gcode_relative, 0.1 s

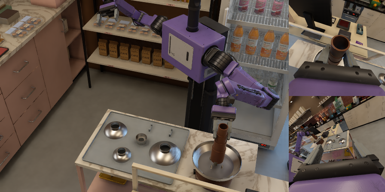R 379 -341 381, 59 77 -23, 70 -63 -32, 94. L 442 599 278, 61 58 -54, 69 -73 0, 44. Camera 1274 1179 1319, -46 -61 -65, -79 61 0

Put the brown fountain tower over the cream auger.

T2 G91 G1 X0.0 Y0.1 Z-4.5 A0.0 B0.0 C0.0 S34.0
